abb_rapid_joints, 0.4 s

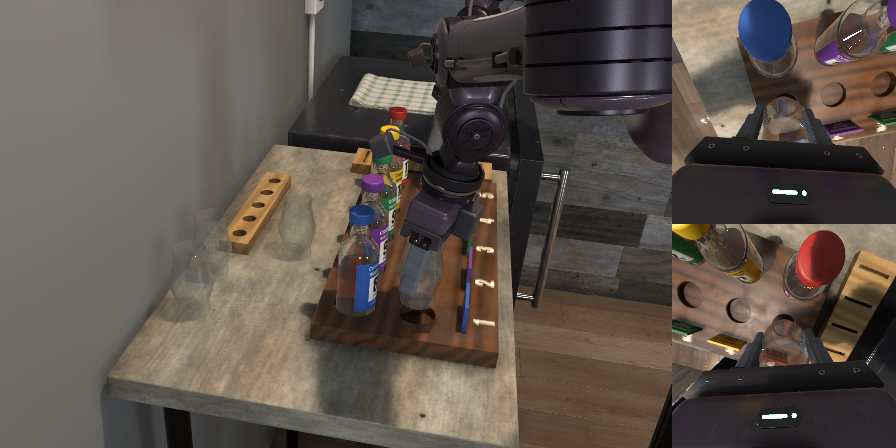R joints 111 61 -123 135 -66 -10 136, 366 -205 961, 16 7 -99, 40 -92 0, 56. L joints 104 52 -117 132 -68 -13 150, 371 170 951, 17 -5 -98, -29 -96 0, 56. Torso joints 781. Base. Camera 351 894 1414, 15 -86 -49, -98 -19 4
T_ROB_R: MoveAbsJ [110.6,61.3,-122.7,134.6,-66.0,-10.2,135.8], vmax, fine, tool0;
T_ROB_R: g_MoveTo 56.2;
T_ROB_L: MoveAbsJ [103.6,52.0,-116.7,132.4,-67.7,-13.3,149.9], vmax, fine, tool0;
T_ROB_L: g_MoveTo 55.6;
Set_torso [780.5];
Set_base [0.0,0.0,0.0];

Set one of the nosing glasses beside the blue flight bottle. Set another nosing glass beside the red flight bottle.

T_ROB_R: MoveAbsJ [105.3,60.4,-123.2,132.4,-62.9,-14.6,133.7], vmax, fine, tool0;
T_ROB_R: g_MoveTo 53.2;
T_ROB_L: MoveAbsJ [101.0,50.3,-117.5,131.2,-66.0,-15.9,149.9], vmax, fine, tool0;
T_ROB_L: g_MoveTo 52.5;
Set_torso [781.5];
Set_base [-0.1,0.0,0.0];
